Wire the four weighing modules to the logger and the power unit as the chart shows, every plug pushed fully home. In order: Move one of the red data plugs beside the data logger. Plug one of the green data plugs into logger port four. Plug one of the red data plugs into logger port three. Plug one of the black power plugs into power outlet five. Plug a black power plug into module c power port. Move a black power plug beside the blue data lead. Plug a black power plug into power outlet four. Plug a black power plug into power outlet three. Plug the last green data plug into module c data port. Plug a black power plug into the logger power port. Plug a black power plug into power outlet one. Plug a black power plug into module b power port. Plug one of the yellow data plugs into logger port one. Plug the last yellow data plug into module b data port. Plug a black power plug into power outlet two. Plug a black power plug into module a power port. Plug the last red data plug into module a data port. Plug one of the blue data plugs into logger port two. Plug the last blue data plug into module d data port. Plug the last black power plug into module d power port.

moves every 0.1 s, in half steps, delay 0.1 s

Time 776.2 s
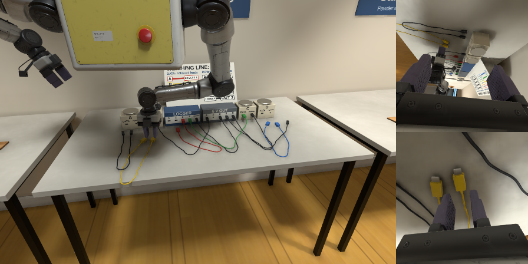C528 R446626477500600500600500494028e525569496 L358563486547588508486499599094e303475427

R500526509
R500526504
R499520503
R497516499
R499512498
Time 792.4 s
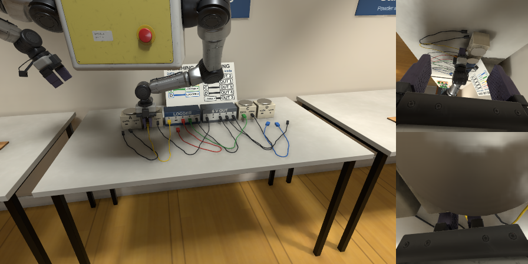C528 R436627507500600500599500516017e514558509 L358563486547588508486499599094e303475427

hold
hold
R499500512
R498500514e496492506
R497500517
R497500520
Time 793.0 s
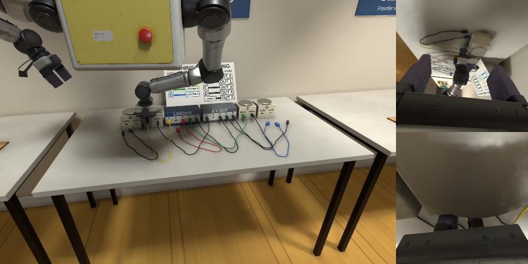C528 R436627507500600500599500516017e514558510 L358563486547588507486499599094e303475427

R497500521504500500500
R497500520
R497500520
R497498524
hold
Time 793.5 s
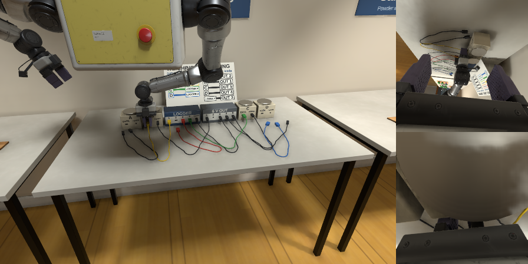C528 R436627508501600500599499516017e513557510 L358563486547588507486499599094e303475427

hold
hold
R498500519
R498498514
R500498509503500501500
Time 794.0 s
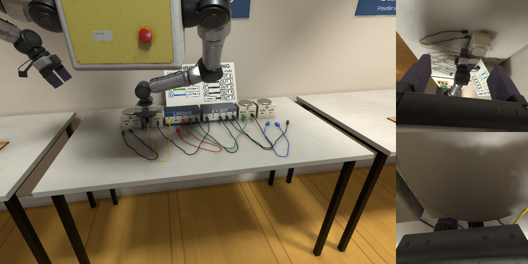C528 R436627508501600500599499516017e513557510 L358563486547588507486499599094e303475427

R500498504
R500498500500500500500
R503498496
R502500495
hold
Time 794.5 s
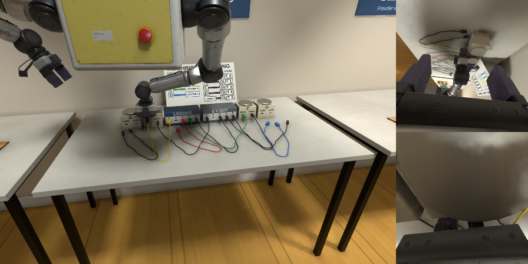C528 R436627508500600500599500516017e514557510 L358563487547588508486499599094e303475427

hold
R502500495500502500515
R502500495500502500509
hold
hold
hold
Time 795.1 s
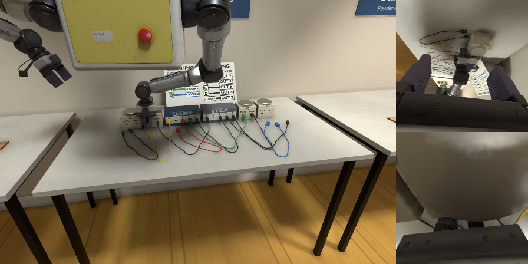C528 R436627508500600501599500516019e514558509 L358563487547588508486499599094e303475427

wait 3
R500500500
hold
hold
R500494500
R501486497
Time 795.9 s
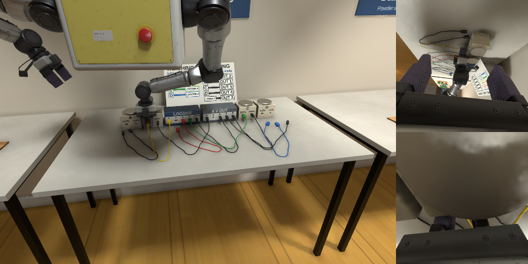C528 R436627508500600501599500515026e514558509 L358563486547588508486499599094e303475427

R500478496
R499470494500498500500
R491462491503490501500
R480458488506482504503e487478518
R465468484509474504500
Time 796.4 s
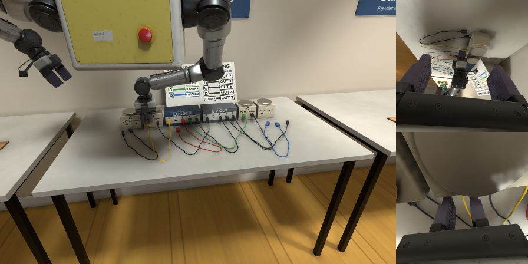C528 R436621506500600501598500518026e515556511 L358563486547588508486499599094e303475427

R451484482511470503500
R444494479511468503500
R444500479512468505503
R449510483512470505495
R457522486511470503500
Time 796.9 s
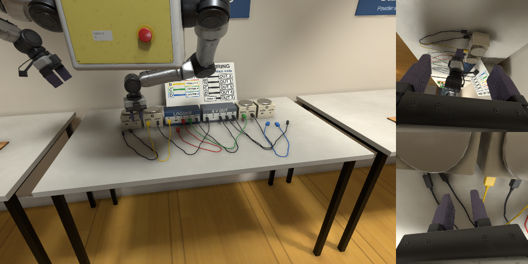C528 R424616502494599510590501544029e504553513 L358563486547588508486499599094e303475427

R474530489509474504500
R490532494506482504505e491504496
R500526500504490503500e496502497
R501516502e497502499
R500508500
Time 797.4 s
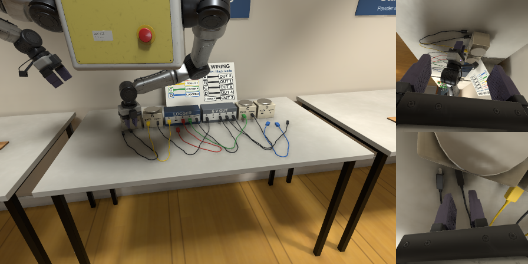C528 R418623500489598516580499560024e498554511 L358563486547588508486499599094e303475427

hold
R500500500
hold
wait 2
R498506501
R496512502
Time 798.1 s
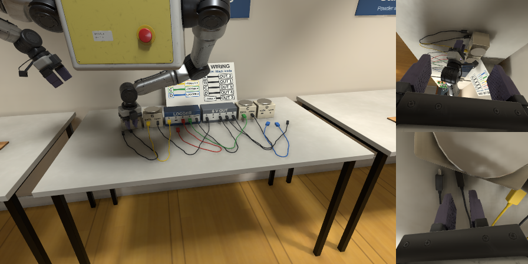C528 R418625500488598515580500561024e498554511 L358563486547588508486499599094e303475427

R497520504500502500500
R497524504
R497526504
R496522502
R497518504
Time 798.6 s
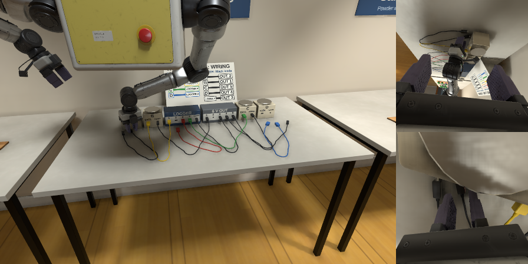C528 R417630501489598516580500560024e497557509 L358563486547588508486499599094e303475427

R497516504
R499512503
R500508500
hold
hold
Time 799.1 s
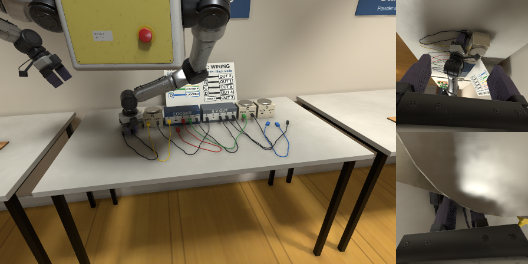C528 R416634501489598516580500560024e496558508 L358563486547588508486499599094e303475427

hold
R498500501500500500476
hold
hold
hold
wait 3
